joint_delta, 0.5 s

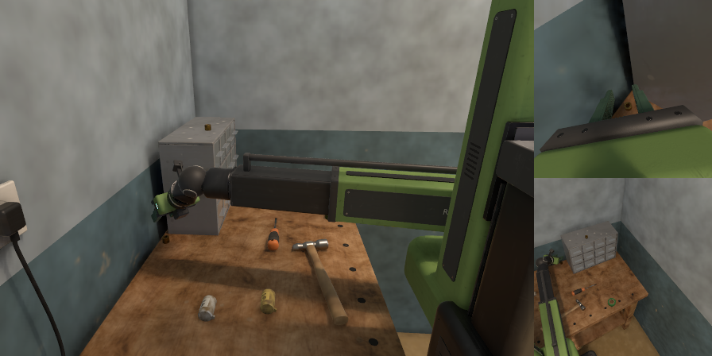R joints -81 194 -36 -51 49, 298 847 974, 55 55 -63, 71 -70 0, 40. Torso joints 635. Camera -568 486 1418, 94 6 -35, 7 -100 0

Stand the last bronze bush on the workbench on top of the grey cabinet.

R499498491504507500 T467
